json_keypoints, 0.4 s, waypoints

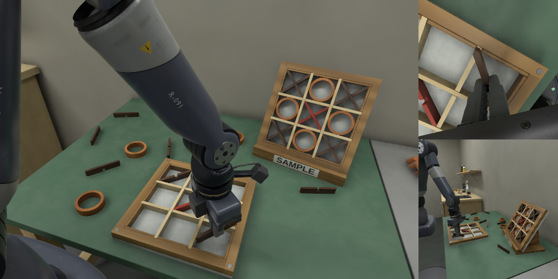R 327 -224 53, 6 -6 -100, -70 -72 0, 6. Base. Camera -3 -308 506, 78 25 -57, 32 -95 2
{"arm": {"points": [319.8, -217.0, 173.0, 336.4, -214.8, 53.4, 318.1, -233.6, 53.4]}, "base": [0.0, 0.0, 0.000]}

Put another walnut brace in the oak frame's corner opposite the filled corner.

{"arm": {"points": [316.2, -211.7, 166.2, 331.7, -213.2, 46.8, 317.6, -227.7, 46.9]}, "base": [0.0, -0.1, 0.000]}
